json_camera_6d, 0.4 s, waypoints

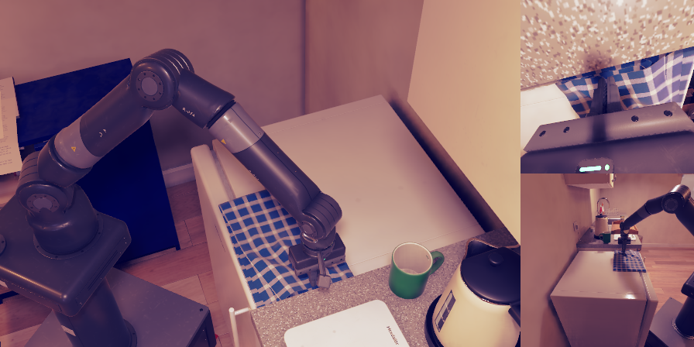R 122 232 1368, 4 67 74, -94 27 -20, 4. Camera 2038, -5 -67 -74
{"arm": {"position": [0.122, 0.232, 1.368], "rotation": [0.335, 0.687, -0.645, -0.941, 0.272, -0.199], "gripper": 0.004}}

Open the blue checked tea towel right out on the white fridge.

{"arm": {"position": [0.132, 0.230, 1.370], "rotation": [0.331, 0.686, -0.648, -0.943, 0.267, -0.200], "gripper": 0.000}}
